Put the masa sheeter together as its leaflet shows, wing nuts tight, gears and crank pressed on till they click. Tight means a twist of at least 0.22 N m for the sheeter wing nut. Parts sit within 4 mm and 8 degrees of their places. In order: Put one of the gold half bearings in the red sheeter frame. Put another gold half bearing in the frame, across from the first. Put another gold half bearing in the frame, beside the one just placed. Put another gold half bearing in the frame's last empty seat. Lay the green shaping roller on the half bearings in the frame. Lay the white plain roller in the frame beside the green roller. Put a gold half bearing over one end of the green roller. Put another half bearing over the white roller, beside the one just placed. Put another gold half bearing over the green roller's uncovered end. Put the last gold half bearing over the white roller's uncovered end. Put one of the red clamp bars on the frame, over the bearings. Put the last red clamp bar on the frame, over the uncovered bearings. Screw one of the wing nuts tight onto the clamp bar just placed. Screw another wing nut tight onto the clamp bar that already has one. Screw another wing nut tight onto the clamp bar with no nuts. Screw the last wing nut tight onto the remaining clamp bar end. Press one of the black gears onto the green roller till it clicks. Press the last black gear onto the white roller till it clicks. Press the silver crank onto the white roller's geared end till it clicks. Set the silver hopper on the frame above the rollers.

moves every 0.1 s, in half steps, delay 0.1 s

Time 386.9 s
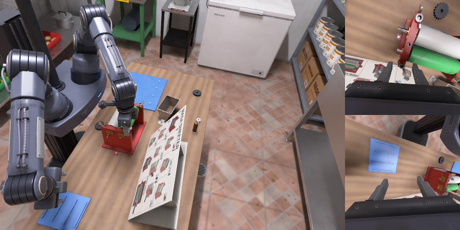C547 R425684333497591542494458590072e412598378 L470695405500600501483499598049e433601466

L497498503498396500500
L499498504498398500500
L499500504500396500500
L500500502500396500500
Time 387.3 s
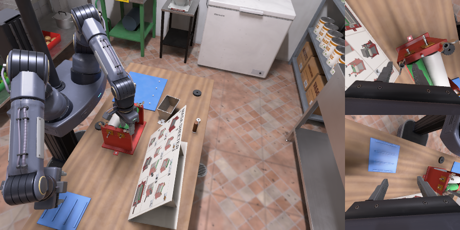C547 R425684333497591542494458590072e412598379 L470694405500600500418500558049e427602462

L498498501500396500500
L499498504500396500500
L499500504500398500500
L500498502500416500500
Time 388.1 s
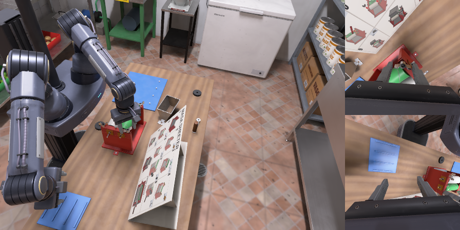C547 R425684333497591542494458590072e412598378 L469695405500600500414500448049e419605457

L500498502500500500479
hold
hold
hold
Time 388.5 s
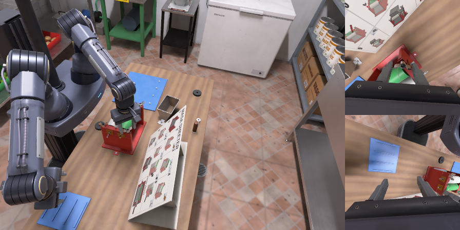C547 R425684333497591542494458590072e412598378 L470695405500600500415500448049e419605457

hold
hold
hold
hold
L499498504500522500500
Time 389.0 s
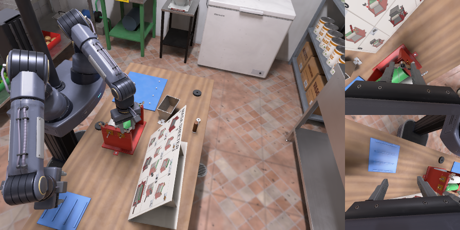C547 R425684333497591542494458590072e412598379 L469695405500600500415500448039e419605457

L499500504500546500500
L499500504500570500500
L499498504500586500500
L499498504500596500500
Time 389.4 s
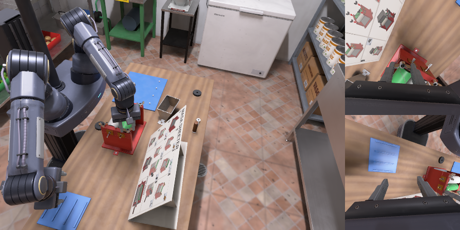C547 R425684333497591542494458590072e412598378 L470695405500600500400500495039e423603459

L499500504500598500500
L499500504500598502500
L497500503500600502500
L497500503500598500500
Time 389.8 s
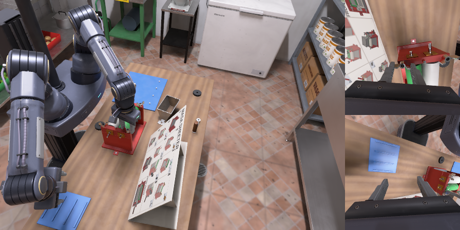C547 R425684333497591542494458590072e412598379 L470695405500600500423500563039e429602463

L497498503500596500500
L497498503500598502500
L497498503500598502500
L497498503500598500500
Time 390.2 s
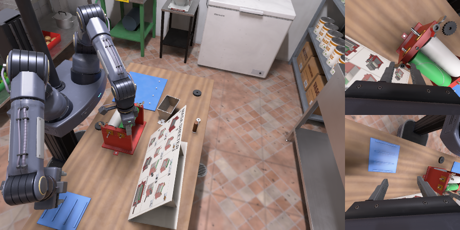C547 R425684333497591542494458590072e412598379 L470695405500600500485500599039e435601467

L497500503502598500500
L497500505502600500500
L497500505502598500500
L497500505502598500500
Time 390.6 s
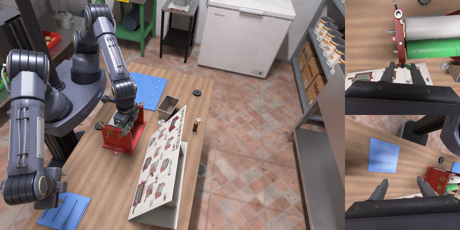C547 R425684333497591542494458590072e412598379 L470695405500600500556500583039e441602470

L497500505502598500500
L497498505502600500500
L497498505502598500500
L497498505502598500500
